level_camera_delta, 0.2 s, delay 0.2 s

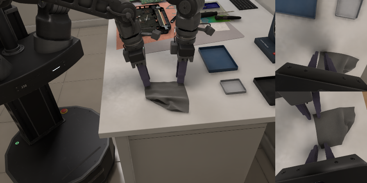R -12 530 687, 20 98 -2, 3 -3 -100, 25. L 110 528 690, -9 100 -3, -2 -3 -100, 24. Camera 1303, -5 65 76, 100 8 0

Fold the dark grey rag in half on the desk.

R499500500500499502500 L500501500500499500500
